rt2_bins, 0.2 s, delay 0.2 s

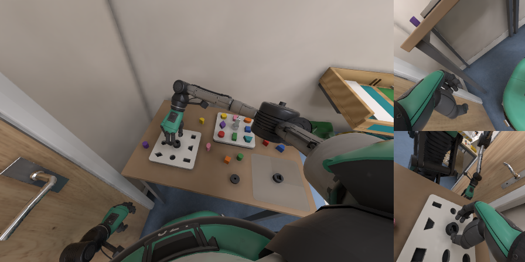R 457 -40 868, 0 0 -100, -72 69 0, 34, tips 15 22 125, 24 71 125, 6 72 125, -10 40 66, -22 39 59. L 245 238 644, 0 1 -100, -88 47 1, 40, tips 15 -19 125, 21 -74 125, 4 -74 125, -12 -75 122, -27 -77 109. Base. Camera 105 -22 1352, 60 -19 -78, -28 -96 2

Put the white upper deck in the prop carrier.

0 128 129 123 128 128 128 116 128 127 128 128 130 128 128 130 128 128 128 128 128 128 128 128 128 128 128 128 128 148 128 128 128 128 128 128 128 128 128 128 128 128 128 128 128 128 128 128
